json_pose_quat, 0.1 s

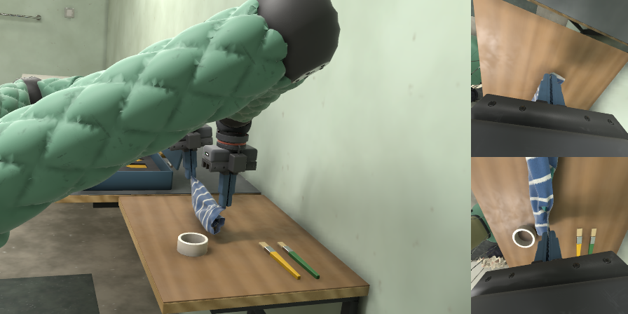R 695 160 98, 0 0 -100, 100 7 0, 2. L 691 375 95, 14 0 -99, 99 0 14, 2. Camera 215 -846 476, 43 87 -24, 90 -41 11
{"right": {"position": [0.695, 0.160, 0.098], "rotation": [0.001, -0.682, -0.732, 0.000], "gripper": 0.002}, "left": {"position": [0.691, 0.375, 0.095], "rotation": [0.048, 0.706, 0.705, 0.048], "gripper": 0.002}}

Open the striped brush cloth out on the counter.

{"right": {"position": [0.695, 0.160, 0.092], "gripper": 0.004}, "left": {"position": [0.684, 0.373, 0.089], "gripper": 0.003}}
